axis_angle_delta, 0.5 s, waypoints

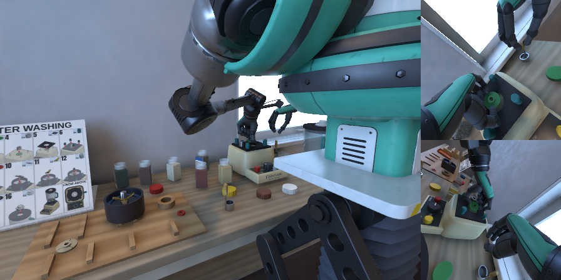R 539 -271 150, 12 24 -96, 42 87 26, 10, tips 15 35 124, 21 59 125, 4 60 125, -12 60 122, -27 62 109. L 523 -114 114, 0 0 -100, -95 31 0, 21, tips 17 -22 107, 17 -70 108, 6 -44 65, -10 -43 57, -22 -41 52. Base. Camera -214 372 343, 90 -36 -24, -38 -92 -3

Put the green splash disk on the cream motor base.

right position: 0.0 0.0 0.0; gripper: 1.0; thumb: 0.0 0.0 0.0; index: 0.0 0.0 0.0; middle: 0.0 0.0 0.0; ring: 0.0 0.0 0.0; little: 0.0 0.0 0.0
left position: 0.0 0.0 -0.5; rotation: -0.60 -0.79 -0.05 0.1; gripper: 0.6; thumb: 0.0 -0.4 -0.1; index: 0.1 0.4 -0.1; middle: 0.0 0.0 0.1; ring: 0.0 0.0 0.0; little: 0.0 0.0 0.0
base: 0.0 0.0 0.0
